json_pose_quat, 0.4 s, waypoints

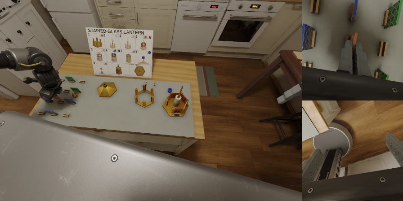R 404 -377 368, 0 0 -100, 0 -100 0, 110. L 347 661 88, -6 46 -88, 99 11 0, 4. Base. Head 15 59. Camera 116 18 684, 49 13 -86, 26 -97 0
{"right": {"position": [0.404, -0.377, 0.368], "rotation": [0.001, 1.000, 0.000, 0.000], "gripper": 0.110}, "left": {"position": [0.347, 0.661, 0.088], "rotation": [0.181, -0.646, -0.724, -0.159], "gripper": 0.004}, "base": [0.000, 0.000, 0.000], "head": [0.260, 1.033]}

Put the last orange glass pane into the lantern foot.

{"left": {"position": [0.389, 0.591, 0.143], "rotation": [0.138, -0.791, -0.563, -0.196], "gripper": 0.000}, "base": [0.000, 0.000, -0.001], "head": [0.258, 1.033]}
